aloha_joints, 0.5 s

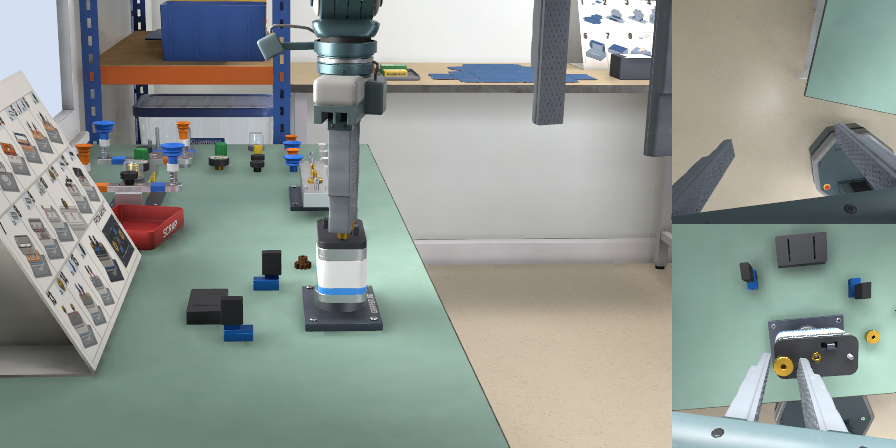R joints 91 18 -95 88 -89 85 -76, 638 -37 129, 0 0 -100, -55 -83 0, 34. L joints 89 52 -64 90 90 -115 37, 622 403 307, 0 0 -100, 0 -100 0, 128. Torso joints 680. Base. Camera 1125 1062 439, -39 -89 -26, -92 40 1
[1.561, 0.916, -1.125, 1.571, 1.564, -2.007, 0.653, 1.00, 1.591, 0.318, -1.667, 1.543, -1.555, 1.477, -1.332, 0.27, 0.680, 0.000, 0.000, 0.000]

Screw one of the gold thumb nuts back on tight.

[1.559, 0.917, -1.125, 1.573, 1.563, -2.005, 0.653, 1.00, 1.587, 0.318, -1.662, 1.539, -1.555, 1.483, -2.576, 0.27, 0.681, 0.000, 0.000, 0.000]
